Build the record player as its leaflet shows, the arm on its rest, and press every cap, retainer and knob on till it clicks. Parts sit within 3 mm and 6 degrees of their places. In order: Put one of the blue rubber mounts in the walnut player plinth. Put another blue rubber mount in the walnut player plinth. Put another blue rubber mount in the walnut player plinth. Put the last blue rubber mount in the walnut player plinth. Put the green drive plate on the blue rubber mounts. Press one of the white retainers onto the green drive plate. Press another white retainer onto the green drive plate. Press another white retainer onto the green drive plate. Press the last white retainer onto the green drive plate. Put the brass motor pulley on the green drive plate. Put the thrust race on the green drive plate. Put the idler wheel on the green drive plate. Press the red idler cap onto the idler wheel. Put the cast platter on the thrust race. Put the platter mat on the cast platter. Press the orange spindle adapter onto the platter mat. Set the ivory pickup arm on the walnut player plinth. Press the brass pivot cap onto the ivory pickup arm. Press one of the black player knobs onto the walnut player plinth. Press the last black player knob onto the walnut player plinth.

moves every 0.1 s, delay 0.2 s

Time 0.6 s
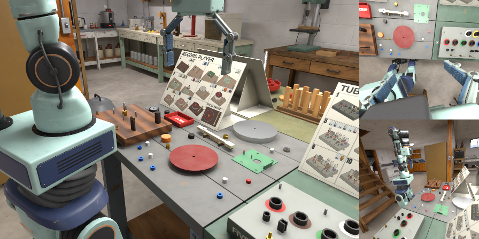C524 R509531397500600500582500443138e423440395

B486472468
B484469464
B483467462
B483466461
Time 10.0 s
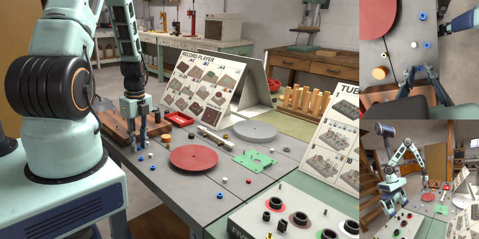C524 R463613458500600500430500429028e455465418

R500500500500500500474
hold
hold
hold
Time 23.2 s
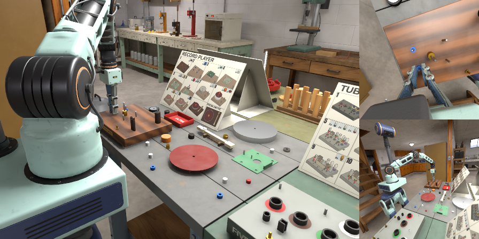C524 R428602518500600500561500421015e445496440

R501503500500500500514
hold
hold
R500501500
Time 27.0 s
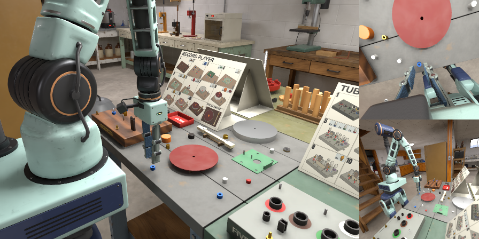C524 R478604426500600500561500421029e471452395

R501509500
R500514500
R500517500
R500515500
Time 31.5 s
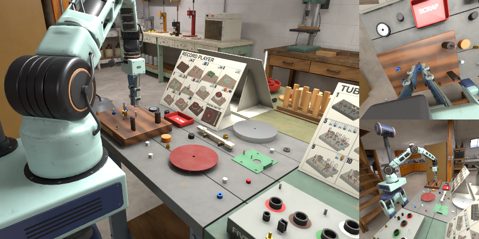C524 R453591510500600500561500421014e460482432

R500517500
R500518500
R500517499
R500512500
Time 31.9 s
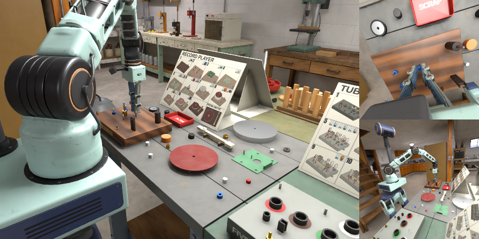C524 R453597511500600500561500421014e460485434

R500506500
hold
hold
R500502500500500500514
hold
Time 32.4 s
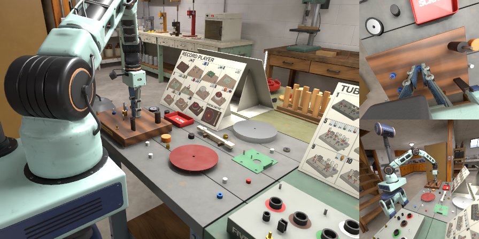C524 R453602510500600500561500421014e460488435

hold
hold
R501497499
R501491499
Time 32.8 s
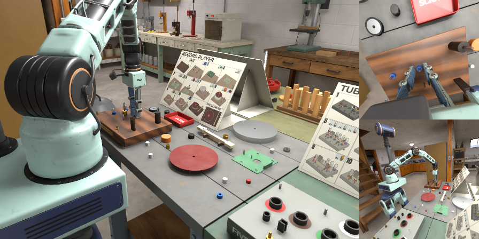C524 R453603511500600501561500421028e459488435

R505483492
R512479479
R520480467
R528484456
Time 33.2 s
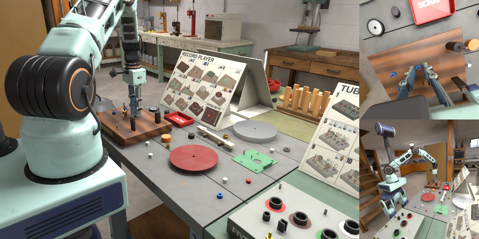C524 R454599509500600500561500421029e460484433

R528490455
R528495454
R527498454e515478472
R528499454e515481473
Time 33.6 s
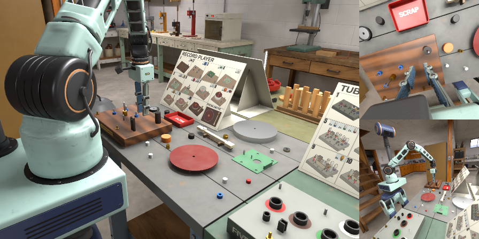C524 R463593495500600501561501421029e466470422

R528500454e512483473
R528501454e510485474
R528502454e510487475
R527502455e510489476
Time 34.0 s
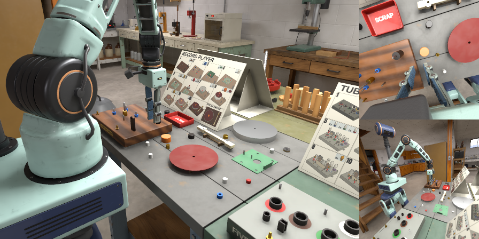C524 R477592473500600501561501421029e472461409

R528503454499500500503
R528504454
R527505455
R528505455
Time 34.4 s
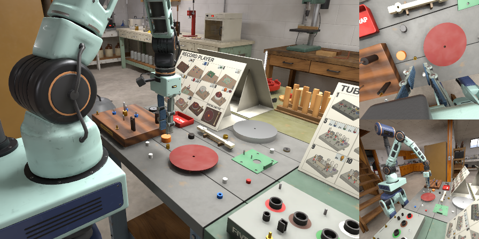C524 R490593452500600501561501421029e477456398

R527505455
R527506455
R528507454
R528507454
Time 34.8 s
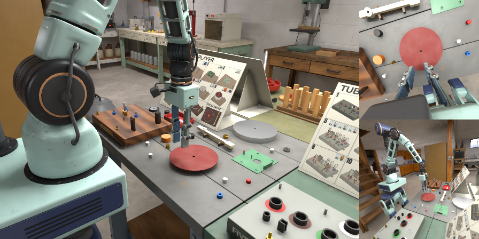C524 R502595433500600501561501421032e481453388

R527507455
R527508456
R527510456
R525511459
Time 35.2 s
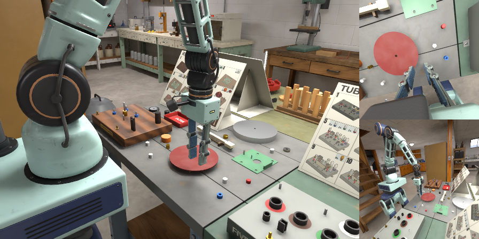C524 R513598416500600501561501421032e487453379

R520509467
R513507479
R507504489
hold
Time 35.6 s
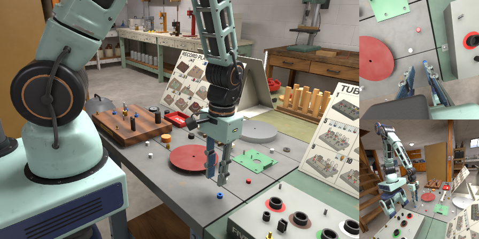C524 R525603396499600500561501421032e494455370

R500500499
R500500500
hold
hold
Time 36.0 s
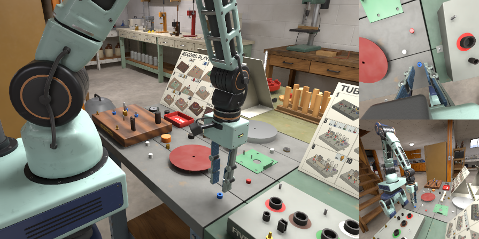C524 R527604393500600500561500421032e496456369

hold
R500504500
R500509499
R500514499
R500517500
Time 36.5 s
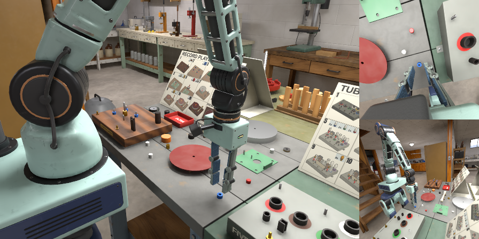C524 R527605393500600500561500421032e496456370

R500515500
R500511500
R500505499
hold
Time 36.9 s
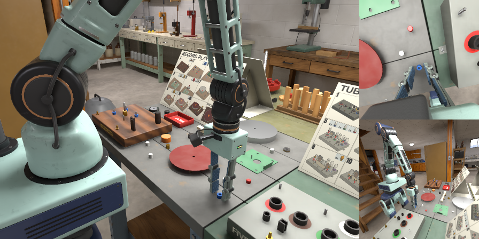C524 R527612393500600500561500421032e501460373

hold
R500500500500500500494
hold
hold
hold
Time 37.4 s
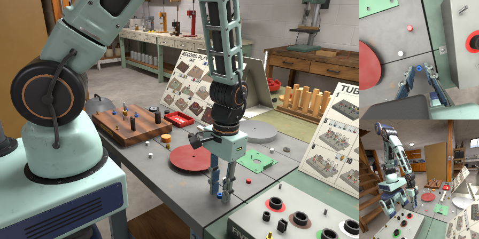C524 R527613392500600500561500421032e502461373

R500500500500500500474
hold
hold
hold
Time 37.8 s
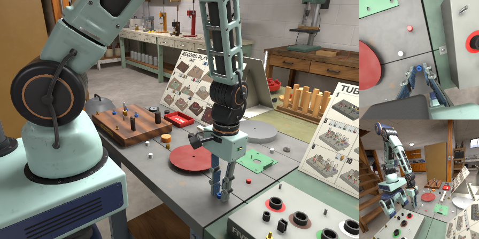C524 R527613392500600500561500421020e502461373

hold
hold
R499493501
R498485503
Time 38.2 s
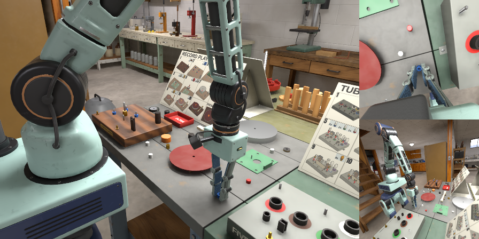C524 R527613392500600500561500421015e502461373

R491477512
R482473523
R475475532e473484507
R471478538e475487510
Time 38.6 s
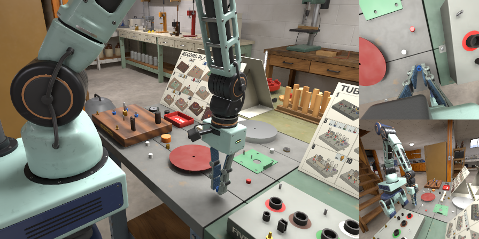C524 R526607395500600500561500421015e497457372

R470482540e477491513
R469485541e479493514
R468487542e481495514
R468487542e484497514
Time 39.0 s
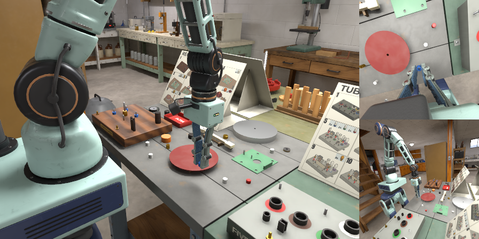C524 R513597410501600500561499421015e484451377

R468489542
R468490542
R468491542
R468491543
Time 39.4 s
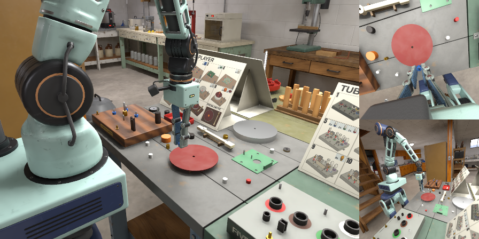C524 R501591426501600500561499421015e476449383

R467492543
R468494542
R467494543
R467495543
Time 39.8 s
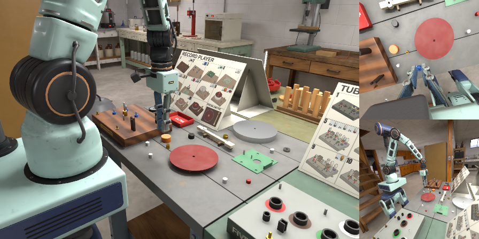C524 R484587447500600500561500421015e471451391

R467496543
R468498543
R467499543
R467500544e493518528
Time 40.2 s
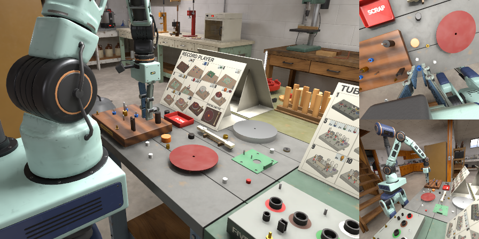C524 R470584466500600500561500421015e467455402

R467502543
R468504542
R470507540
R473510535
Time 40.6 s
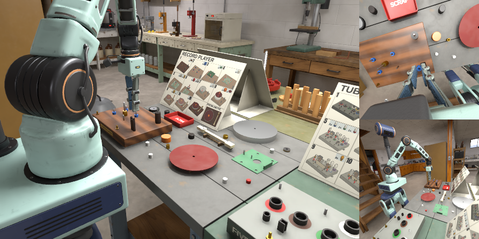C524 R456584482500600499561499421015e463463415

R481510525
R489508515
R495504507
hold
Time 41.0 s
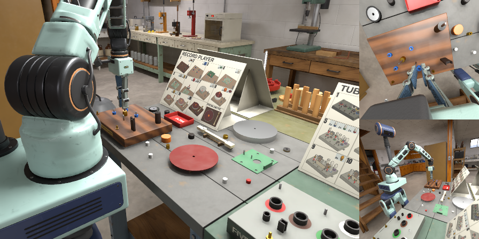C524 R443588499500600499561499421015e457473426

hold
hold
hold
R501507499
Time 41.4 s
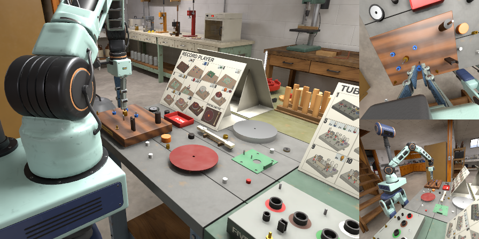C524 R441589501500600500561500421015e456474427

R501513499
R501516499
R500516499
R500518499
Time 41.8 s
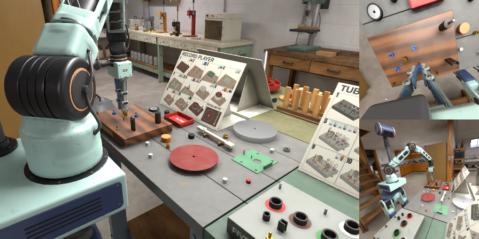C524 R442592501500600500561500421015e456475428

R500518500
R501517499
R501513500
R501507500
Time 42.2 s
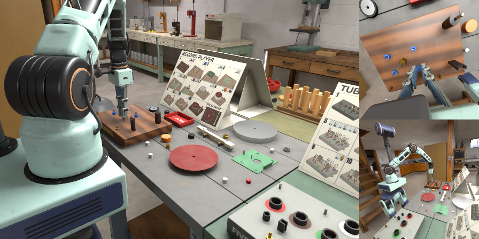C524 R442599501499600501561501421015e456478430

hold
hold
R501502500499500500514
hold
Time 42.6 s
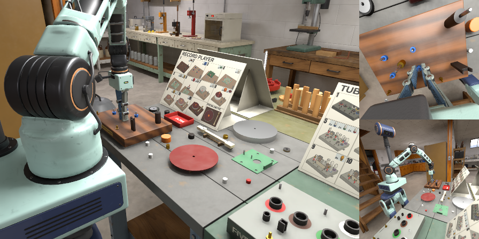C524 R442603501500600501561500421015e456480432

hold
hold
hold
hold
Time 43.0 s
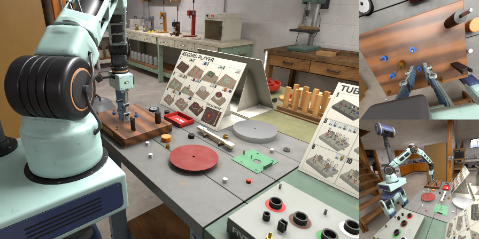C524 R442603501500600500561500421027e456481432

R500497500
R500491499
R507483495
R520478488
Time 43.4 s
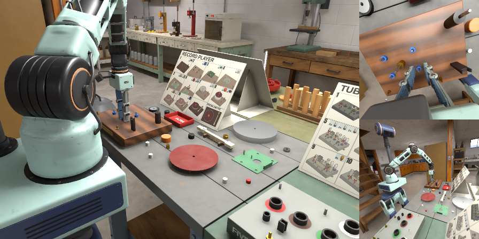C524 R442602501500600500561500421029e456481432

R532479482
R544485475e524481478
R544490474500500500500
R545495474
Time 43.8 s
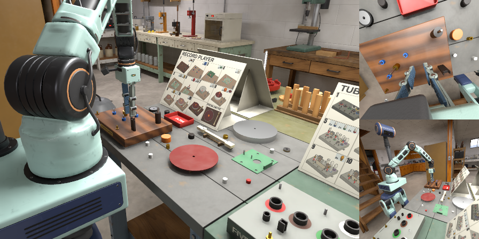C524 R452594495500600500561500421029e460473426

R546496473
R546498473
R545500474499500500497
R546501473
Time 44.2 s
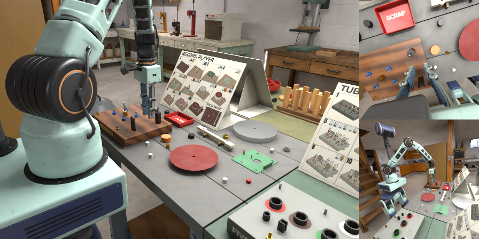C524 R470591485500600501561501421029e471467416

R545501474500500500496
R547502473
R546502473
R546503473
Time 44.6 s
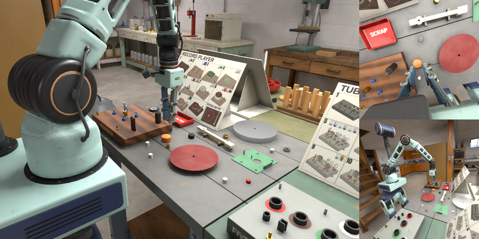C524 R493592472499600501561501421025e479464408

R545504474
R546505473e522504484
R546505473e522505484
R546505473e521506484
